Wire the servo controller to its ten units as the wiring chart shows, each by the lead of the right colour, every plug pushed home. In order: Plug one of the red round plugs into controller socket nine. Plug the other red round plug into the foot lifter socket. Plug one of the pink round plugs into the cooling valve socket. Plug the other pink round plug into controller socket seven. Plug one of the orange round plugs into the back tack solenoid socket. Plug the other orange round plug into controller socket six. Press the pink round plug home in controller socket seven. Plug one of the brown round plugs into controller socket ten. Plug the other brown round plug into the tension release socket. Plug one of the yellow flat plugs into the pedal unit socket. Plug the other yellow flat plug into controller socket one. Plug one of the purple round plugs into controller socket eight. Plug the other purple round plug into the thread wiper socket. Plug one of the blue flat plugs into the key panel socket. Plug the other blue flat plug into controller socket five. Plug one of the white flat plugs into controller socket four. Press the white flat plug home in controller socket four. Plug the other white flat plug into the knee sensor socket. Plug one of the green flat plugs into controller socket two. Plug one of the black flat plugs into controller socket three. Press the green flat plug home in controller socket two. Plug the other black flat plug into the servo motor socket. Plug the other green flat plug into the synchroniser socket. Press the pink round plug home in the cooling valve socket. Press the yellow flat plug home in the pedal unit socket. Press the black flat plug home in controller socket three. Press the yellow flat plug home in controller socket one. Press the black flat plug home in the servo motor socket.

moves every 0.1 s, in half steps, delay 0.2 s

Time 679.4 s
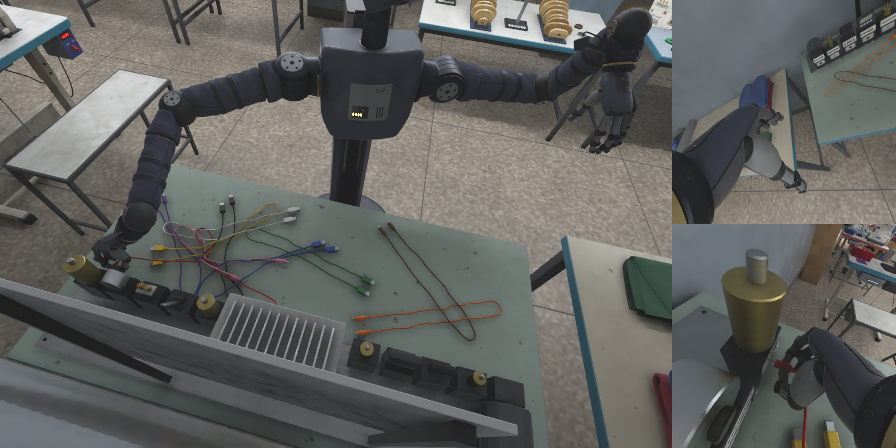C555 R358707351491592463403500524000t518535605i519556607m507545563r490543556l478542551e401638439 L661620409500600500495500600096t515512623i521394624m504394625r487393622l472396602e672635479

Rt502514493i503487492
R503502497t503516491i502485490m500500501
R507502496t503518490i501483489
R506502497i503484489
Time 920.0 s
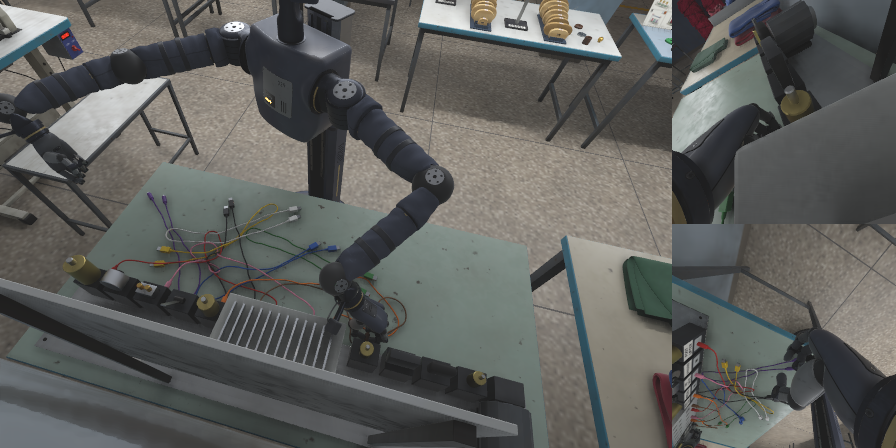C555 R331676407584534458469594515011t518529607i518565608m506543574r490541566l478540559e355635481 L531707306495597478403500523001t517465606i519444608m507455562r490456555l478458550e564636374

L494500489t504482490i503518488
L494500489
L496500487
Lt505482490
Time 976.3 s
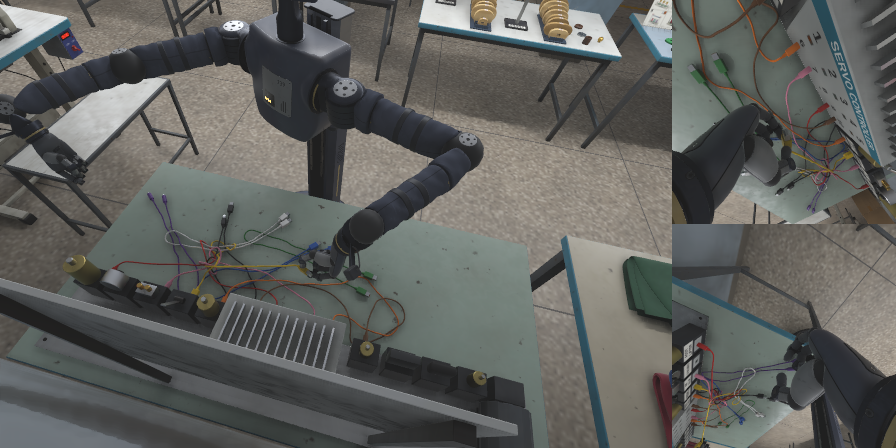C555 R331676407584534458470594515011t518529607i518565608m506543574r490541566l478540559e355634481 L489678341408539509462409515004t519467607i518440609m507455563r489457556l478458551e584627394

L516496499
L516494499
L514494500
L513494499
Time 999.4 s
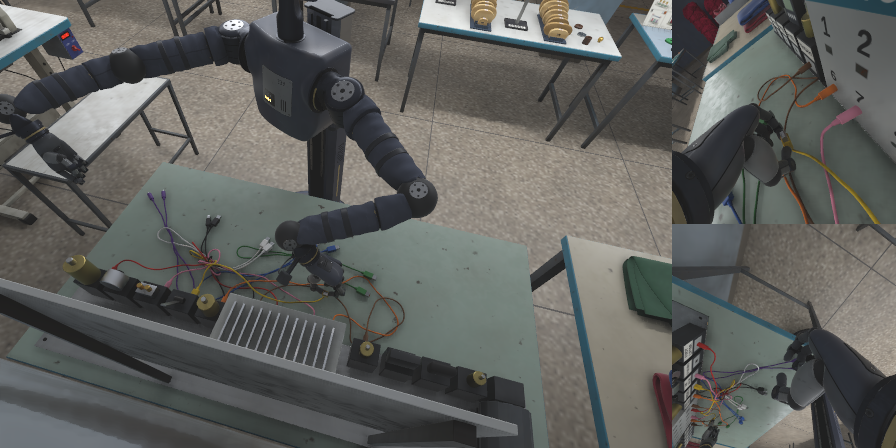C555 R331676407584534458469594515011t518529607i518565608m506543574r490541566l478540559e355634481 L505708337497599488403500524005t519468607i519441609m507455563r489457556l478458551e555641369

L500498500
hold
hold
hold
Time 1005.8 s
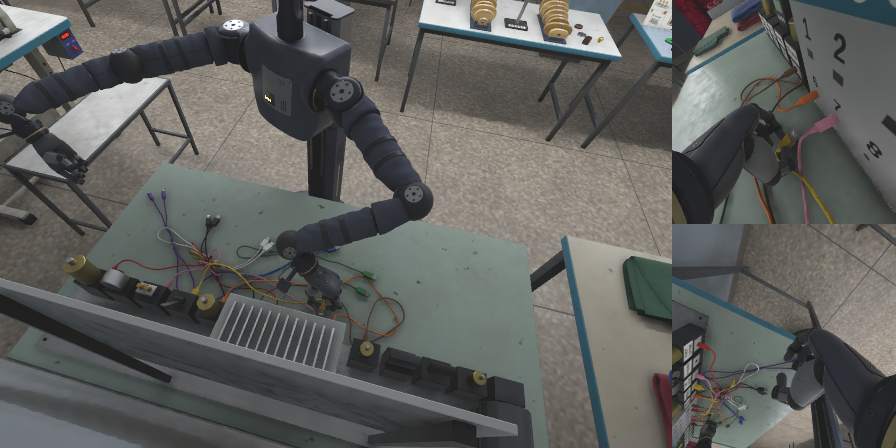C555 R331676407584534458470594515011t518529607i518565608m506543574r490541566l478540559e355634481 L503713329493597476403499525004t519467606i519441609m507455563r489457556l478458551e554643369

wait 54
L503506500
L503508500
hold
L503508497
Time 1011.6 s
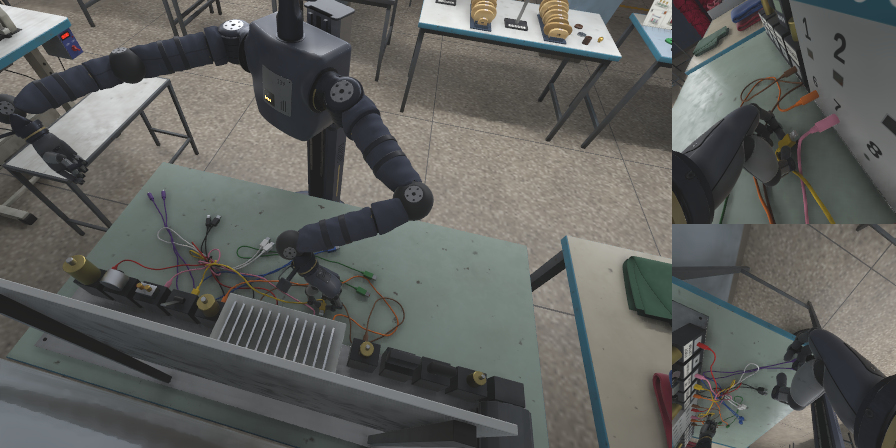C555 R331676407584534458470594515011t518529607i518565608m506543574r490541566l478540559e355634481 L503713329493597476403499525004t519467606i519441609m507455563r489457556l478458551e554644369

hold
L503508500
L503510500
L503510497
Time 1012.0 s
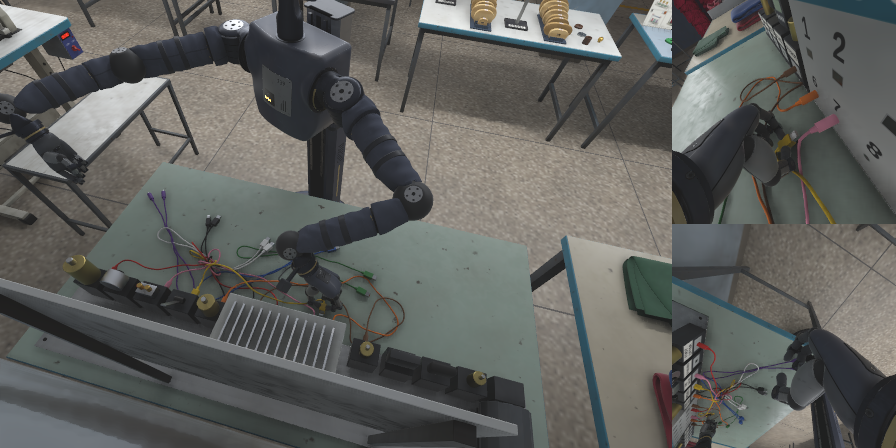C555 R331676407584534458470594515011t518529607i518565608m506543574r490541566l478540559e355634481 L503713329493597476403500525004t519467606i519441609m507455563r489457556l478458551e554644369

hold
hold
hold
hold
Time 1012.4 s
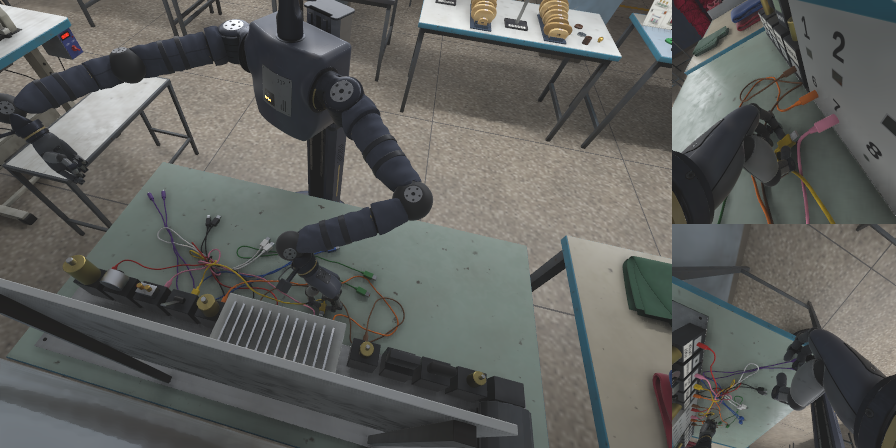C555 R331676407584534458470594515011t518529607i518565608m506543574r490541566l478540559e355634481 L503713328493597475403500525004t519467606i519441609m507455563r489457556l478458551e554644369

L503506497
hold
hold
hold
hold
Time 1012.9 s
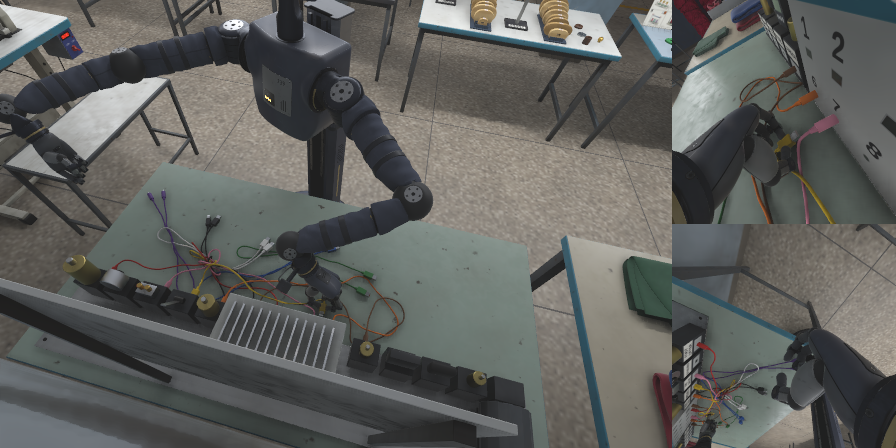C555 R331676407584534458470594515011t518529607i518565608m506543574r490541566l478540559e355634481 L503713328493597476403500525004t519467606i519441609m507455563r489457556l478458551e554644369

hold
L503504500
L503500500
L504494501
L508490503
L513490507
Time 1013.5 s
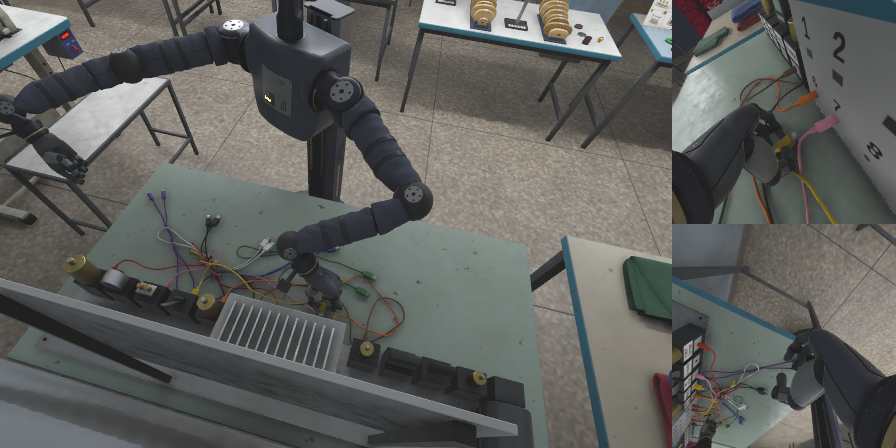C555 R331676407584534458470594515011t518529607i518565608m506543574r490541566l478540559e355634481 L504713329494597476403500525004t519467606i519441609m507455563r489457556l478458551e554643369

L518492510
L520496511
L521500510
L520502511
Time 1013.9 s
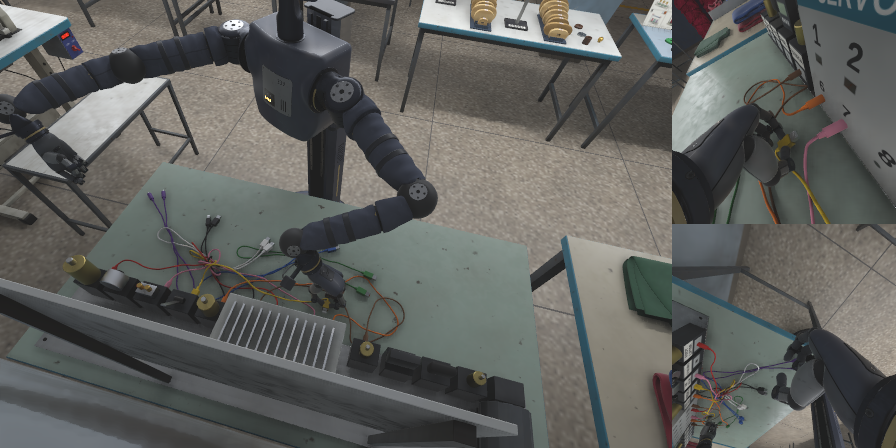C555 R331676407584534458470594515011t518529607i518565608m506543574r490541566l478540559e355634481 L507711330493597476403500525004t518467606i519441609m507455563r489457556l478458551e558642371

L518504510
L516506507
L510510504
L504510501
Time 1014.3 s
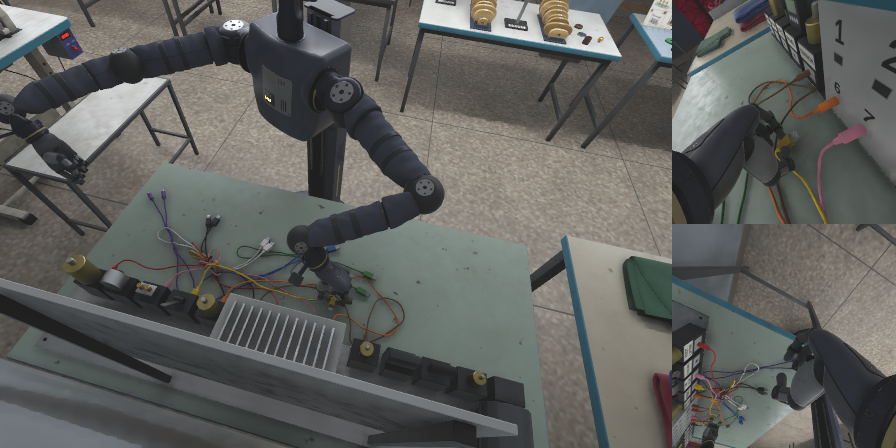C555 R331676407584534458470594515011t518529607i518565608m506543574r490541566l478540559e355634481 L511712332493597476403500525004t518467606i519441609m507455563r489457556l478458551e561641373

L503508500
L501506501
hold
hold
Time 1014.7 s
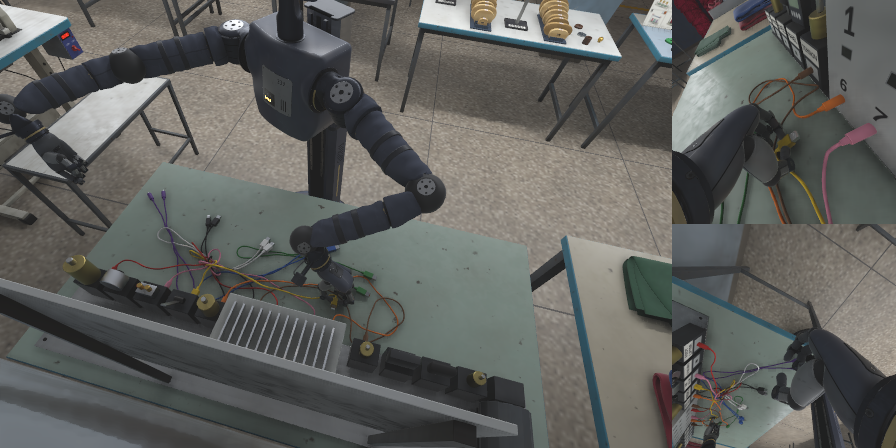C555 R331676407584534458470594515011t518529607i518565608m506543574r490541566l478540559e355634481 L511713333493597476403500525004t518467606i519441609m507455563r489457556l478458551e561641373

hold
hold
L501506501
hold
L500508500
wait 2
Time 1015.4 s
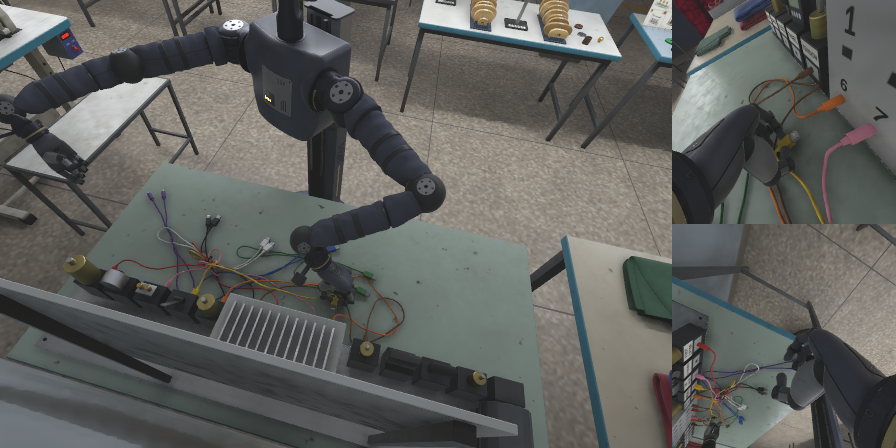C555 R331676407584534458470594515011t518529607i518565608m506543574r490541566l478540559e355634481 L511713333493597475403500525004t518467606i519441609m507455563r489457556l478458551e561641373

L501508501500500500500
L501510501
hold
L500508500
L500506500
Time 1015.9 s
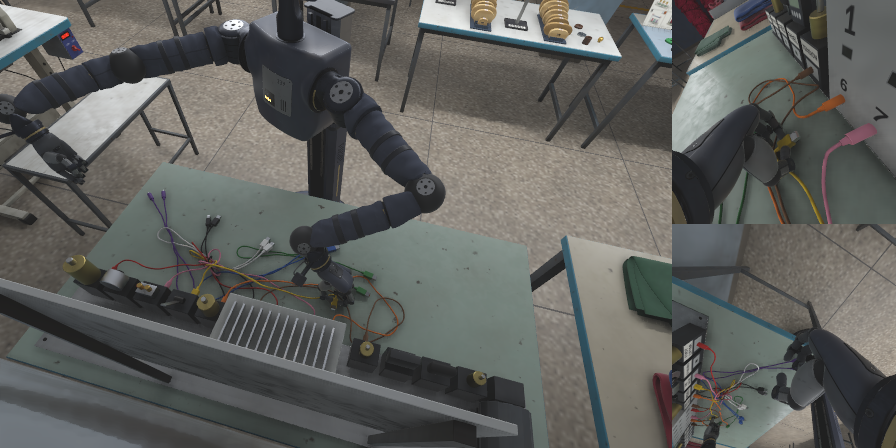C555 R331676407584534458470594515011t518529607i518565608m506543574r490541566l478540559e355634481 L511713332494597475403500524004t518467606i519441608m507455563r489457556l478458551e561641373

hold
hold
hold
hold
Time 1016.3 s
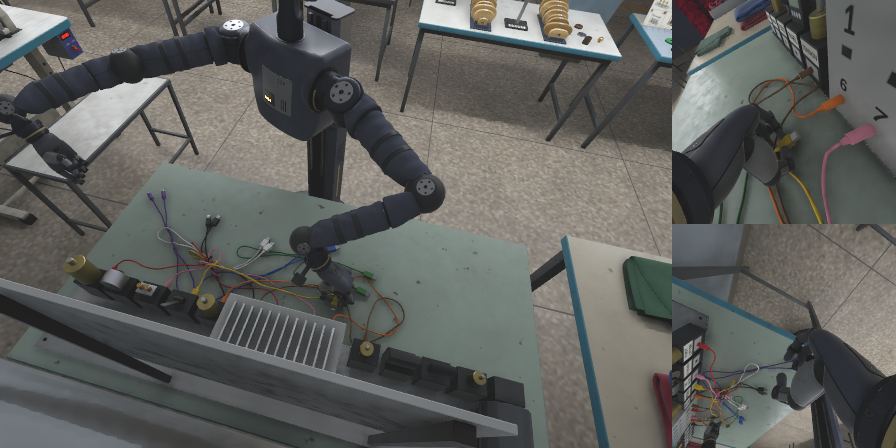C555 R331676407584534458470594515011t518529607i518565608m506543574r490541566l478540559e355634481 L511713332494597475403500524004t518467606i519441608m507455563r489457556l478458551e561641373

L501504501t501483491i503518489m500500501l500500501
Lt500492496i501508494m500501505r501502503
Lt499502501i499497498m500501509r501502507l501501504
L501502501t499506501i499493499m500499507r500501505l501502505
Lt499507501i499493500m500500506r500500503
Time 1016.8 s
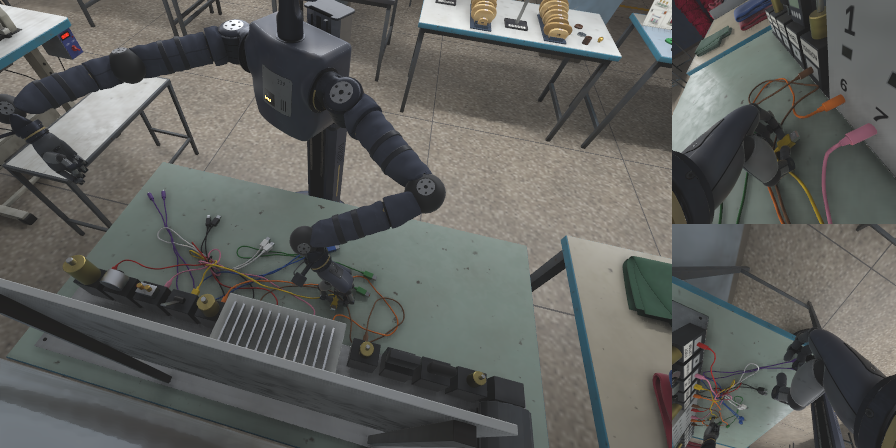C555 R331676407584534458470594515011t518529607i518565608m506543574r490541566l478540559e355634481 L511713332494597475403500525004t518467606i518440608m507456566r490459558l478458552e561641373

Lt499506500i499494500r500500502
Lt500501500i500498500r500500502l500500502
Lr500500502
Li500501501r500500502l500500502
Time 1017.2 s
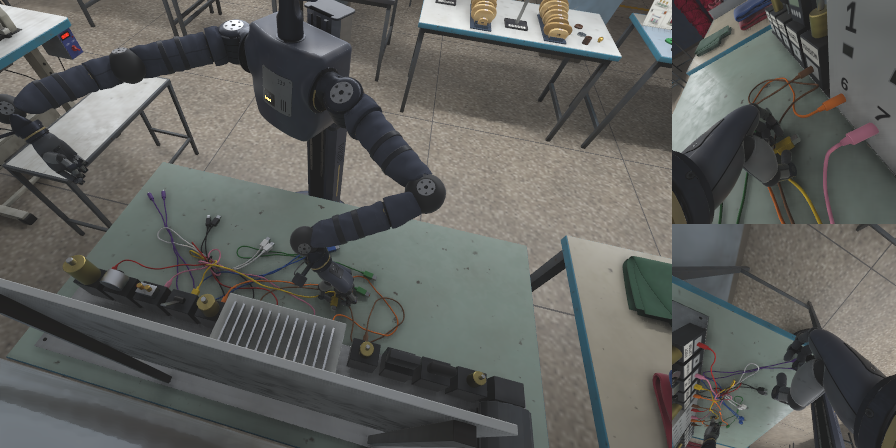C555 R331676407584534458470594515011t518529607i518565608m506543574r490541566l478540559e355634481 L512714333494597476403500525015t517474607i517432607m507456574r490459563l479460557e561641373

Lr500500502
Li500501500l500501501
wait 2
L500500500500496500500
L499500501500492500500
L497500503499490499500
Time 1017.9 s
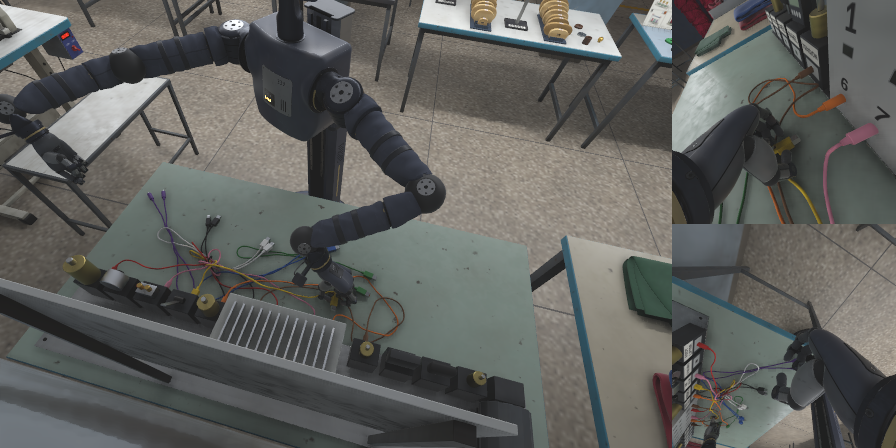C555 R331676407584534458470594515011t518529607i518565608m506543574r490541566l478540559e355634481 L512714333494597475403500523013t517473607i517433608m507456574r490459566l478461559e561641373

L499502504499490499500
L499502504500488500500
L499502504500490500500
L500504503500494500500
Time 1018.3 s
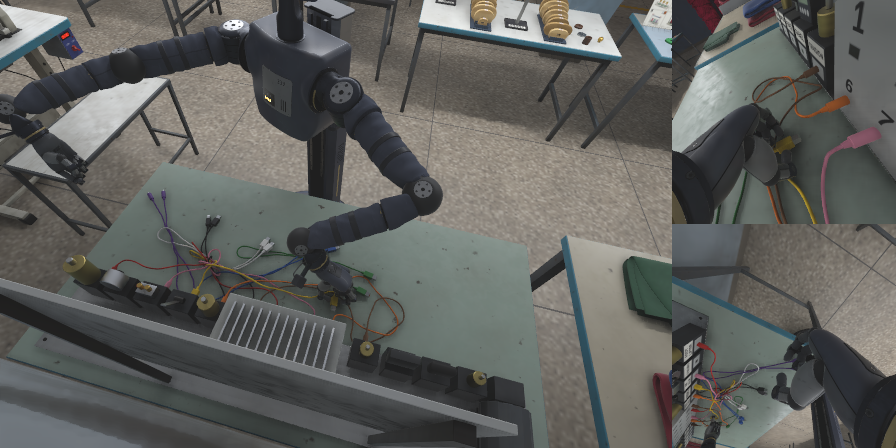C555 R331676407584534458470594515011t518529607i518565608m506543574r490541566l478540559e355634481 L511714333496597474401500516013t517473607i517433608m507456574r490459566l478461559e559642372

L500506503500496500500
hold
L500504500
L500506500
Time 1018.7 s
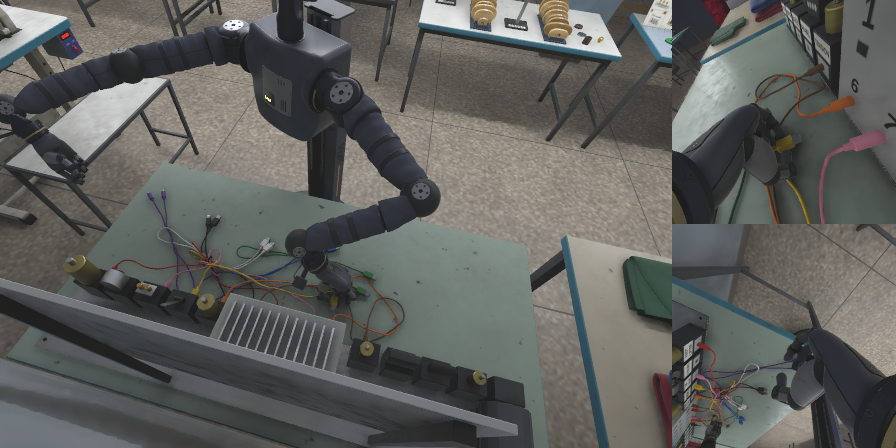C555 R331676407584534458470594515011t518529607i518565608m506543574r490541566l478540559e355634481 L511715334497597474401500512013t517473607i517433608m507456574r490459566l478461559e558643371

L500506500
L500500500
hold
hold
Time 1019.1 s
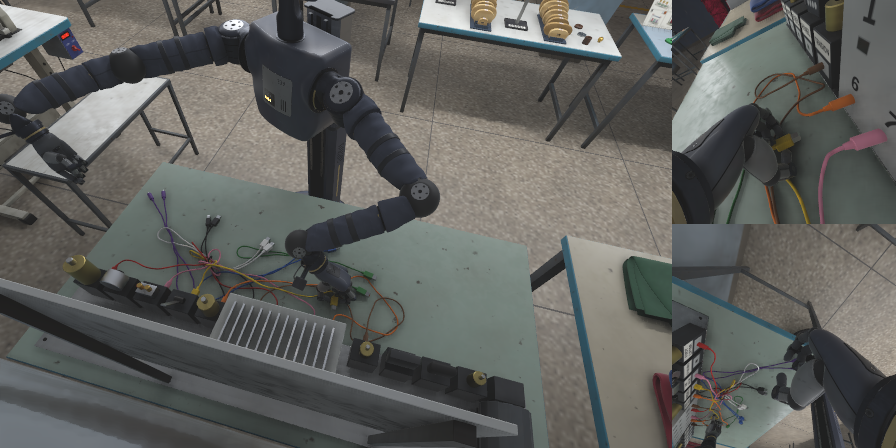C555 R331676407584534458470594515011t518529607i518565608m506543574r490541566l478540559e355634481 L511715334497597474401500512013t518473606i517433608m507456574r490459566l478461559e558643371

hold
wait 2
Lt500499500i500502500
Lt500495500i500505500
hold
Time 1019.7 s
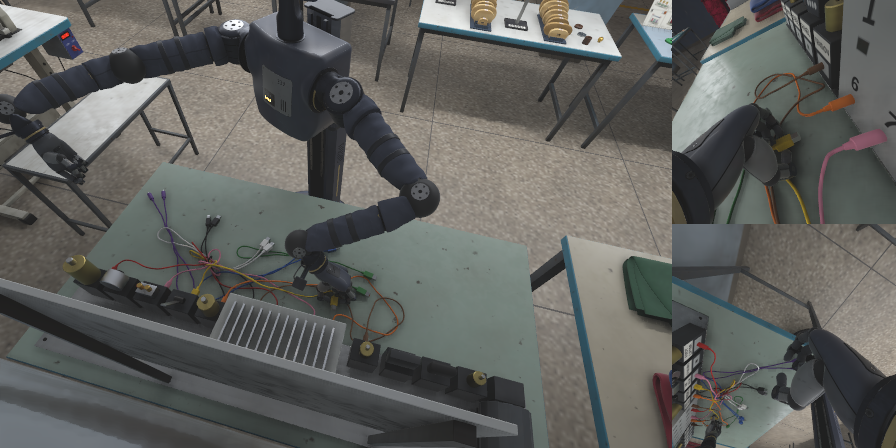C555 R331676407584534458470594515011t518529607i518565608m506543574r490541566l478540559e355634481 L511715334497597474401500512013t517473607i517434608m507456574r490459566l478461559e558643371

Li501505500
Lt500501499i500501499
Lt501493496i502508496m500500499r500500498l501500499
Lt502485493i503515492m500500497r500500497l501500497
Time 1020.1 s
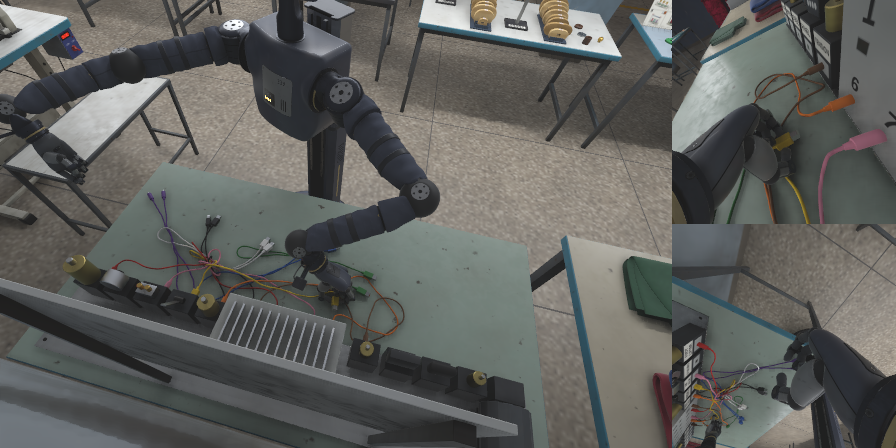C555 R331676407584534458470594515011t518529607i518565608m506543574r490541566l478540559e355634481 L511715334497597474401500512008t517470607i518438608m507456574r490459566l478461559e558643371

Lt502482491i503517491m500500497
L500502500t502483491i503516491m500500497r500500497l501500497
Lt502484492m500500497r500500497
Li503516491m500500497l500499498
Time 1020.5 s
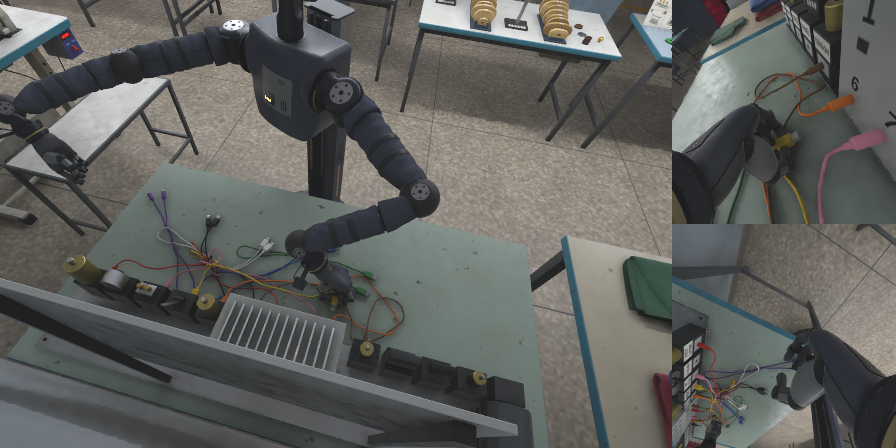C555 R331676407584534458470594515011t518529607i518565608m506543574r490541566l478540559e355634481 L511715333497597474401500512001t518465604i519442606m507456570r490459562l479461556e558643371

L500502500t501484492m500500497r500500497l500500498
Lm500500497l500500498
hold
Lt502483491i504518490m500500497r500499498l500499498
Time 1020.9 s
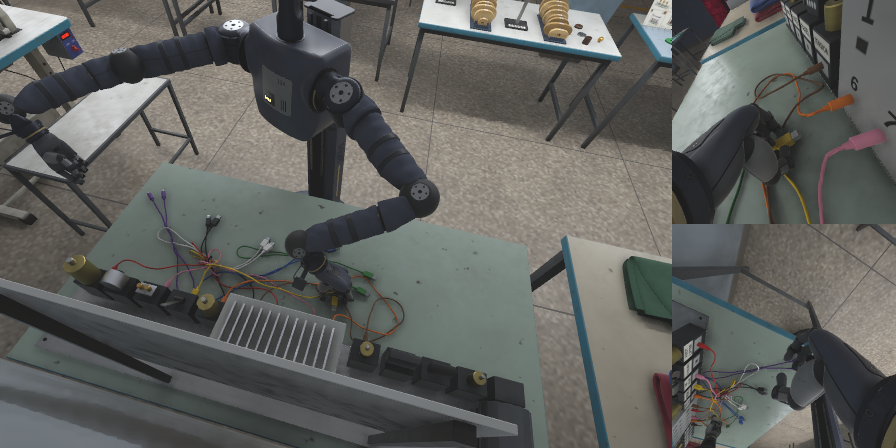C555 R331676407584534458470594515011t518529607i518565608m506543574r490541566l478540559e355634481 L511715333497597474401500512000t518464605i518442607m507456566r490459559l479461553e558643371

hold
hold
Lt502483490i504518489m500499499r499499499l500499499
L501502501
hold
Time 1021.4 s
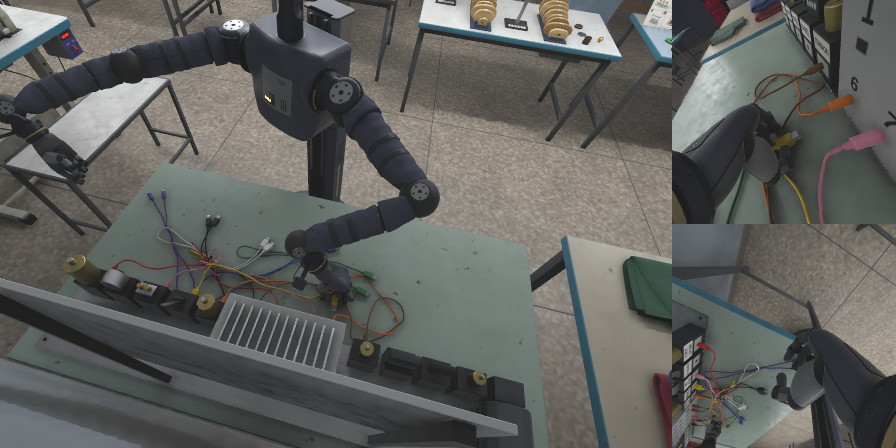C555 R331676407584534458470594515011t518529607i518565608m506543574r490541566l478540559e355634481 L511715334497597474401500513001t518464605i518442607m507455563r490458557l478459551e558643371

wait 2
L500496500
L500486500
L500476500
L500466497
L500458492500502494500
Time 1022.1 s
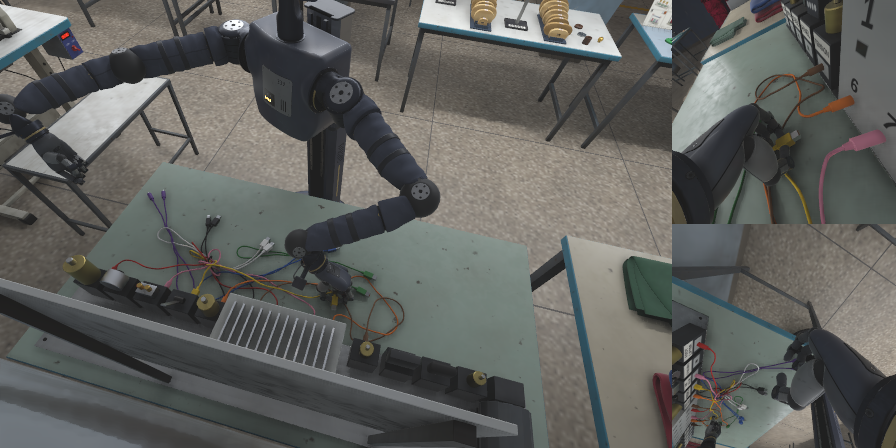C555 R331676407584534458470594515011t518529607i518565608m506543574r490541566l478540559e355634481 L511713333497597474401500512001t518464605i518442608m507455563r490458557l478459551e559642372

L500454486501504487500
L497456480503506483500
L497458477504508482500e477492486
L497462477506508480500e473472481
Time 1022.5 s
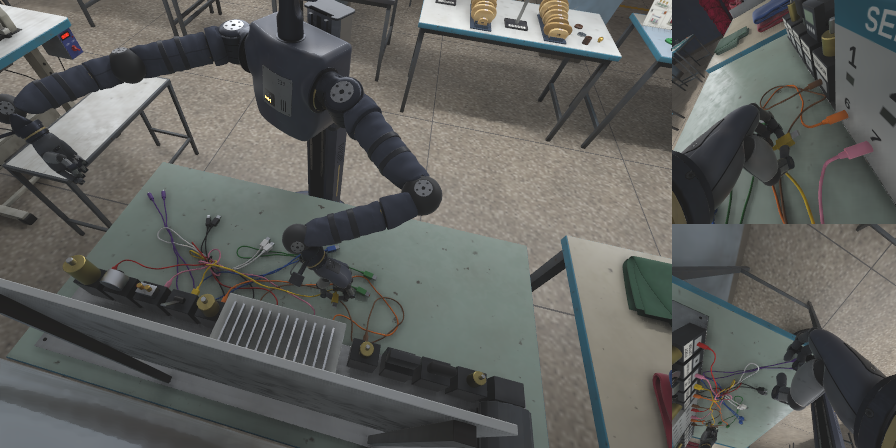C555 R331676407584534458470594515011t518529607i518565608m506543574r490541566l478540559e355634481 L511704332502597475401506515001t518464605i518442608m507455563r490458557l478459551e557641371

L499462479504508479500e470452479
L499462476503508480500e468448479
L499464470503506483500e470456481
L499472467503504486500e476470487
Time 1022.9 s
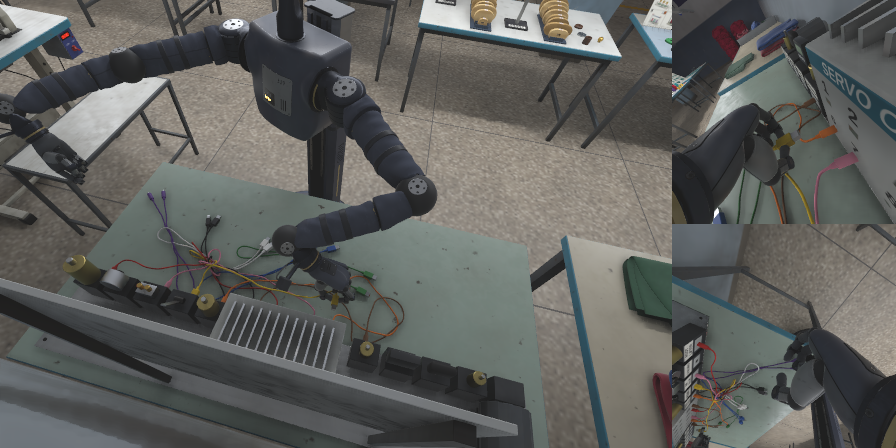C555 R331676407584534458469594515011t518529607i518565608m506543574r490541566l478540559e355633481 L511697327513597478404518520001t518464605i518442608m507455563r490458557l478459551e553635367

L499482470501504490500e480486491
L497490477500504494500e486496494
L499494484500502497500e490500496
L499496490e494500497
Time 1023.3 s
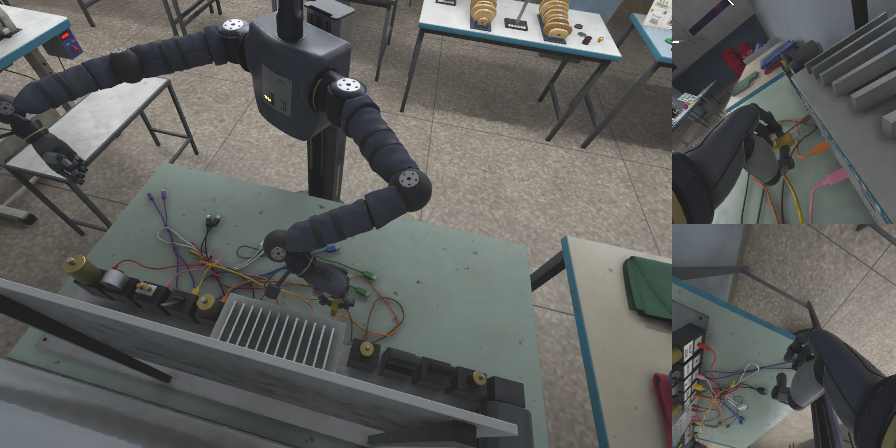C555 R331676407584534458470594515011t518529607i518565608m506543574r490541566l478540559e355634481 L511691320523595479407528525001t518464605i518442608m507455563r490458557l478459551e547629364

Le497500500
hold
hold
L501500499
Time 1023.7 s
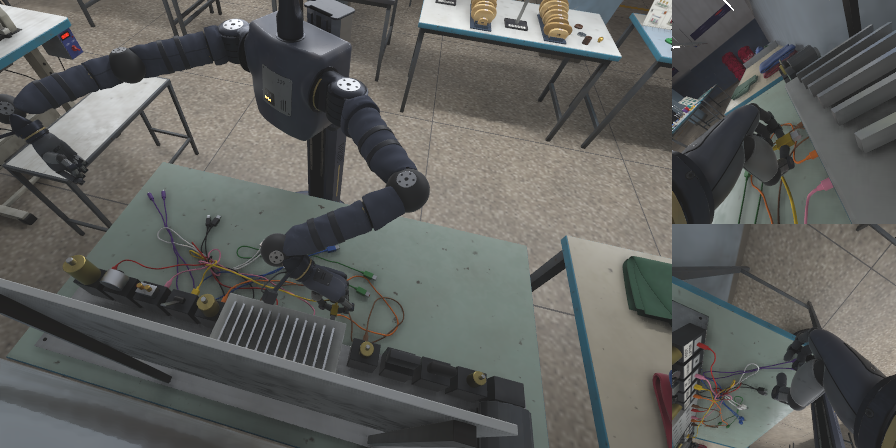C555 R331676407584534458470594515011t518529607i518565608m506543574r490541566l478540559e355634481 L511690318524595479407528525001t518464605i518442608m507455563r490458557l478459551e546629364

L500500494
L499500490503498500500
L497498489
L497498489501498501500
L496498490501498501500
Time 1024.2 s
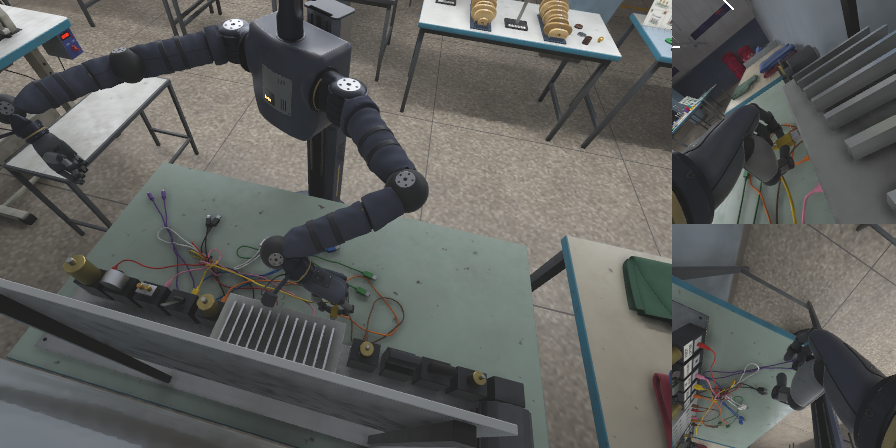C555 R331676407584534458470594515011t518529607i518565608m506543574r490541566l478540559e355634481 L511690317524595480407528525001t518464605i518442608m507455563r490458557l478459551e546629364

L497500491501498501500
hold
L500500497
hold
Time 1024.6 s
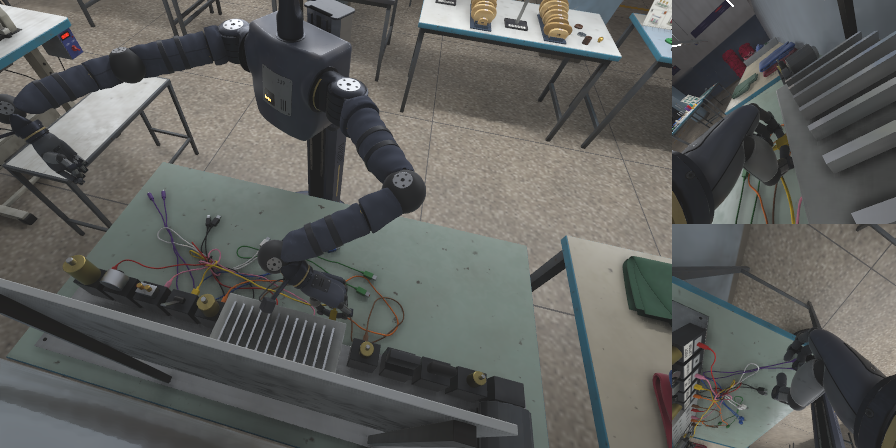C555 R331676407584534458470594515011t518529607i518565608m506543574r490541566l478540559e355634481 L510690315523596482407527524001t518464605i518442608m507455563r490458557l478459551e544629363

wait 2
L499498501501500501500
L499498501504500501500
L500498500504498501500
L499498499504498501500
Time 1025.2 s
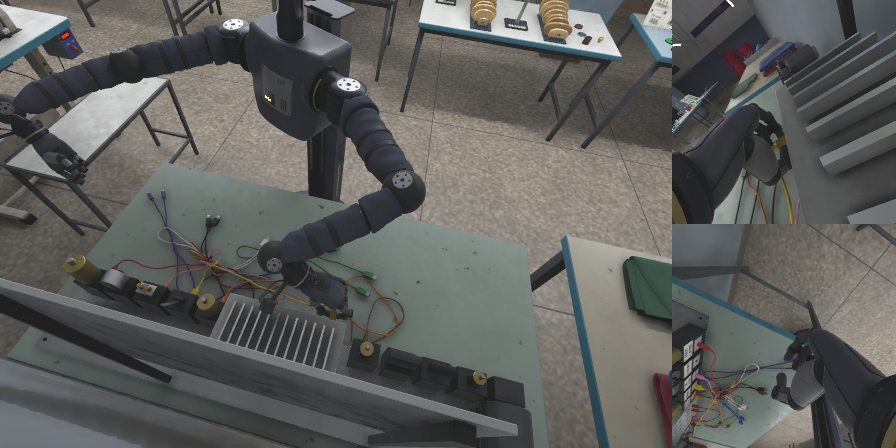C555 R331676407584534458470594515011t518529607i518565608m506543574r490541566l478540559e355634481 L510690315522596482407526524001t518464605i518442608m507455563r490458557l478459551e544629363

L497498497503500503500
hold
L500500497501500501500
hold
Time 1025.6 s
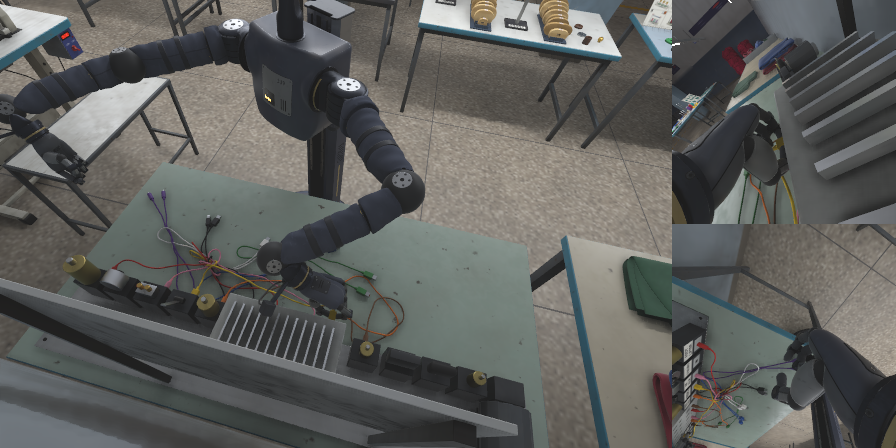C555 R331676407584534458470594515011t518529607i518565608m506543574r490541566l478540559e355634481 L510690315521597485406524524001t518464605i518442608m507455563r490458557l478459551e544628363

L497500497
hold
L499498496
hold
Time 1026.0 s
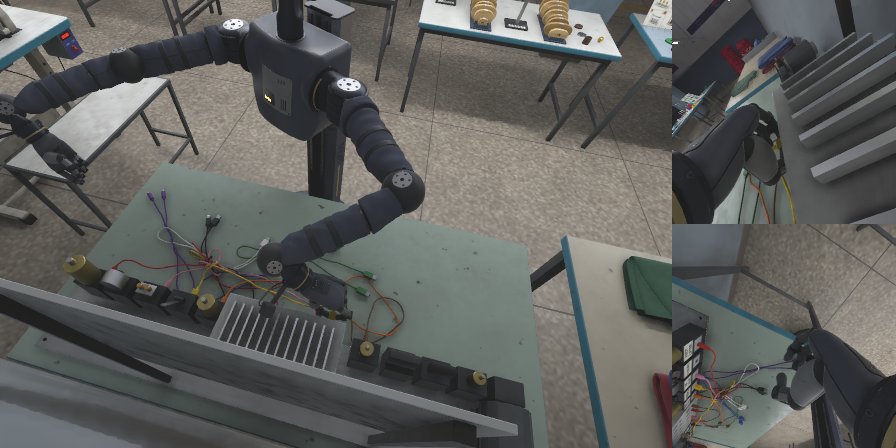C555 R331676407584534458469594515011t518529607i518565608m506543574r490541566l478540559e355634481 L509690314521597486406524524001t518464605i518442608m507455563r490458557l478459551e543628363

L499498496
L500500500
hold
hold
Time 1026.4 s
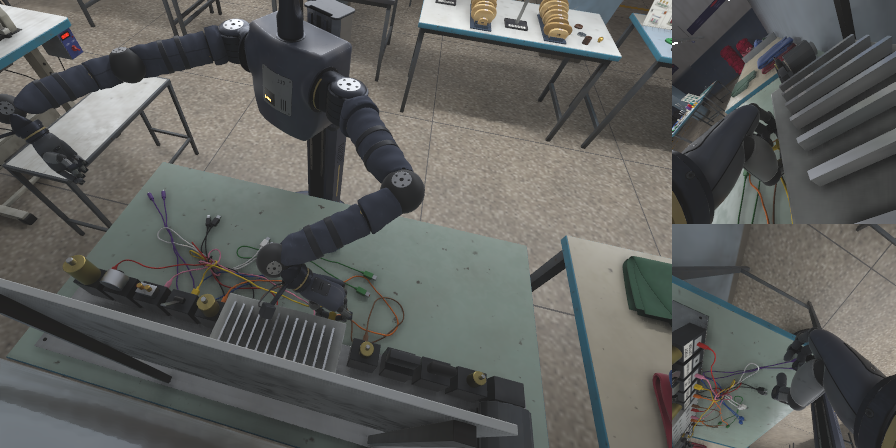C555 R331676407584534458470594515011t518529607i518565608m506543574r490541566l478540559e355634481 L510690314521597485406524524001t518464605i518442608m507455563r490458557l478459551e543628363

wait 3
L497500500
L496498496
L497498491
L496500487
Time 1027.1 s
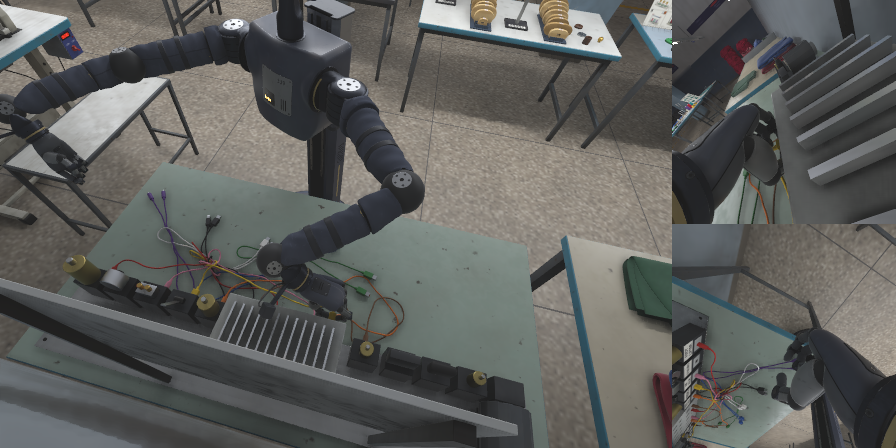C555 R331676407584534458469594515011t518529607i518565608m506543574r490541566l478540559e355634481 L509690314521597486406524524001t518464605i518442608m507455563r490458557l478459551e543628363

hold
L496500490
L496498490
L496498490
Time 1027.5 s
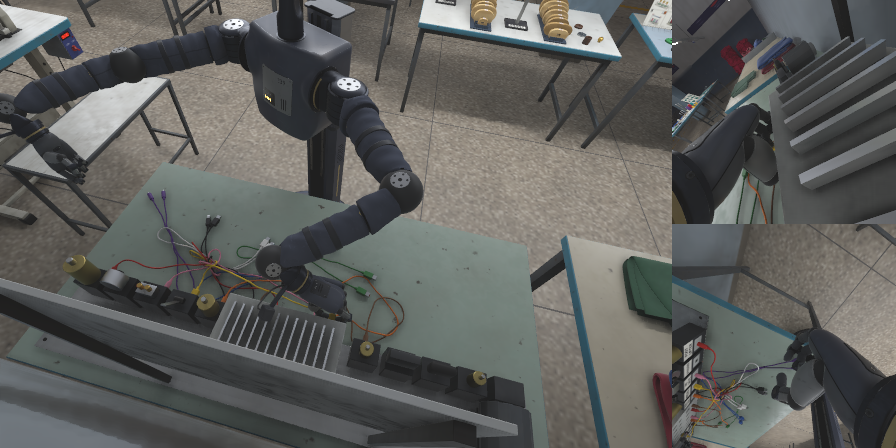C555 R331676407584534458469594515011t518529607i518565608m506543574r490541566l478540559e355634481 L509690313521597486406524524001t518464605i518442608m507455563r490458557l478459551e542629363

L494500489
L494500489
L494500489
L494500489
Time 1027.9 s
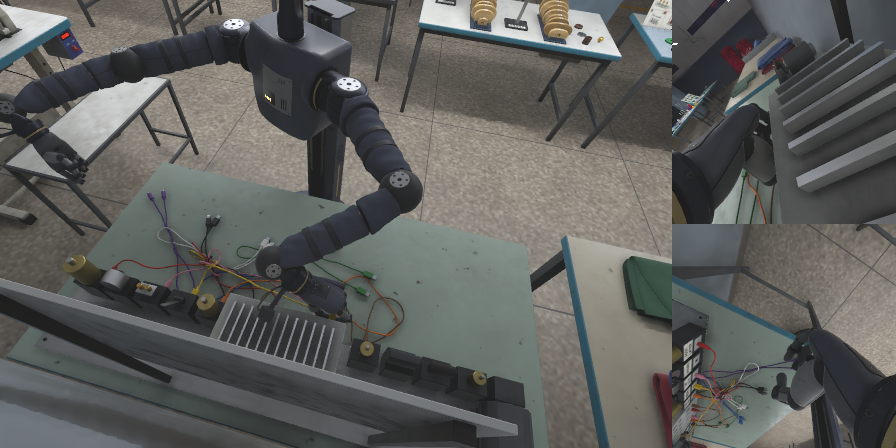C555 R331675407584534458469594515011t518529607i518565608m506543574r490541566l478540559e355634481 L509690312521597486406524524000t517464605i518442608m507455563r490458557l478459551e542629362

L493500487
hold
hold
L494498491
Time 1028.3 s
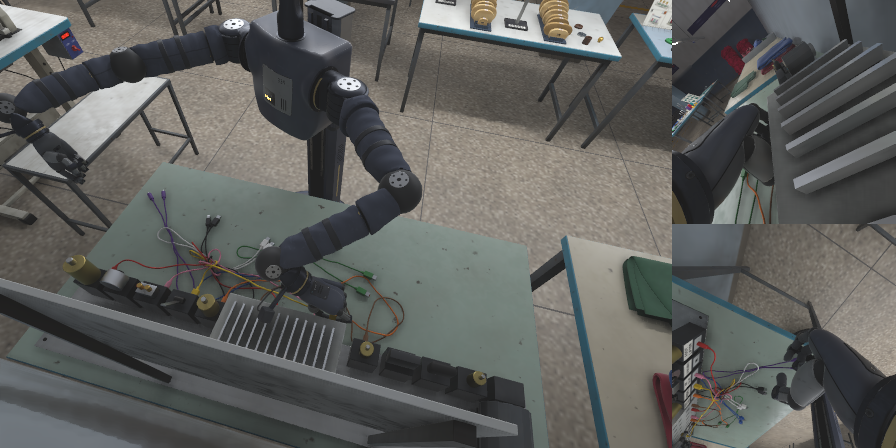C555 R331675407584534458469594515011t518529607i518565608m506543574r490541566l478540559e355634481 L509690311521597486406524524000t517464605i518442608m507455563r490458557l478459551e542629362

L494498491
L493500490
L493500490
L493498490
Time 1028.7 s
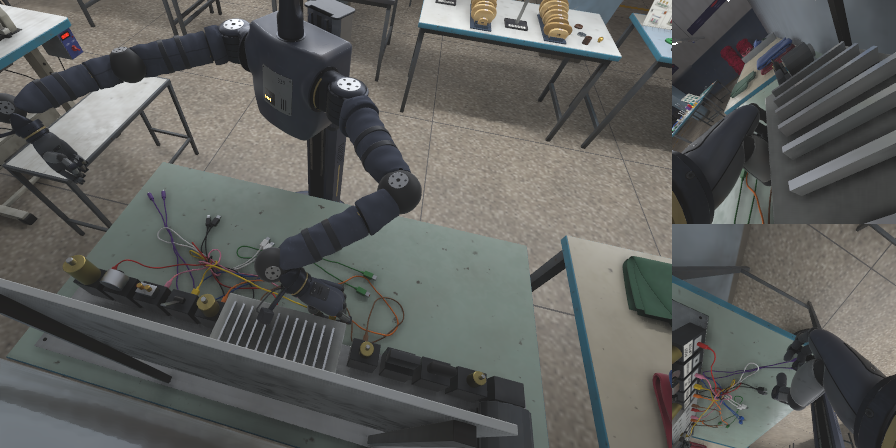C555 R331675407584534458469594515011t518529607i518565608m506543574r490541566l478540559e355634481 L509690311521597486406524524000t517464605i518442608m507455563r490458557l478459551e541629362

L494498489
L493498487
hold
hold
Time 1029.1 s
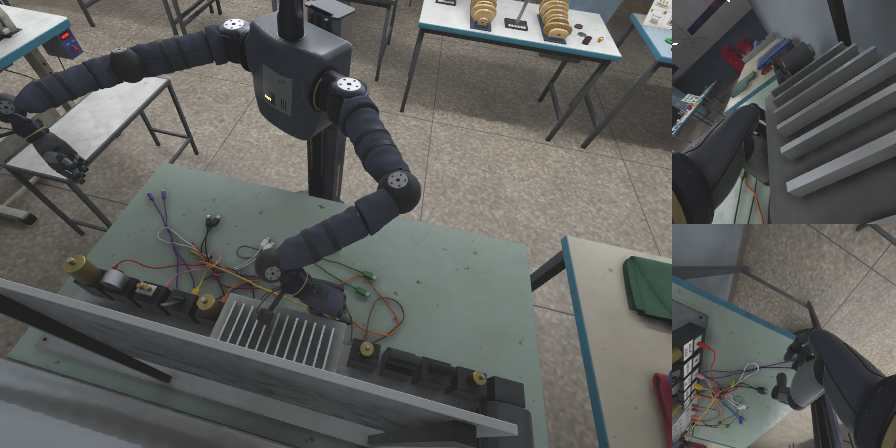C555 R331675407584534458469594515011t518529607i518565608m506543574r490541566l478540559e355634481 L509690311521597486406524524000t516464605i518442608m507455563r490458557l478459551e541629362

hold
L494498494
L496498499
L496498501
L496498504
L497498506
